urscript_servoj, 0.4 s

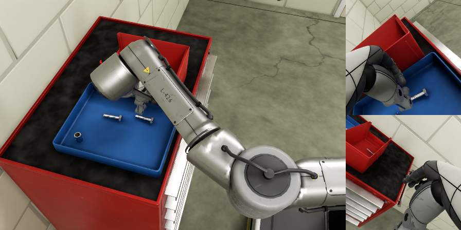R joints 66 83 -38 143 77 -90 75, 518 -264 249, 0 0 -100, 100 0 0, 104, tips 9 -10 133, 25 112 135, 7 113 135, -11 113 131. L joints 78 38 -59 64 110 -74 -52, 755 102 79, 0 0 -100, -1 100 0, 0, tips 18 -40 122, 19 -63 124, 7 -47 78, -11 -43 70. Torso joints 758. Camera 548 603 724, 15 -60 -79, -96 -27 2
servoj([1.1593, 1.4464, -0.6585, 2.4946, 1.3443, -1.5755, 1.3165]) # right
rq_move(0) # right
set_thumb([0.009, -0.010, 0.133]) # right
set_index([0.025, 0.112, 0.135]) # right
set_middle([0.007, 0.113, 0.135]) # right
set_ring([-0.011, 0.113, 0.131]) # right
servoj([1.3596, 0.6618, -1.0241, 1.1236, 1.9129, -1.2836, -0.9100]) # left
rq_move(255) # left
set_thumb([0.018, -0.040, 0.122]) # left
set_index([0.019, -0.063, 0.124]) # left
set_middle([0.007, -0.047, 0.078]) # left
set_ring([-0.011, -0.043, 0.070]) # left
set_torso([0.758])

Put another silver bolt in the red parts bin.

servoj([1.3320, 0.6296, -1.0045, 1.0712, 1.9240, -1.3051, -1.0065]) # left
rq_move(232) # left
set_thumb([0.017, -0.032, 0.122]) # left
set_index([0.017, -0.069, 0.124]) # left
set_middle([0.007, -0.047, 0.080]) # left
set_ring([-0.011, -0.043, 0.071]) # left
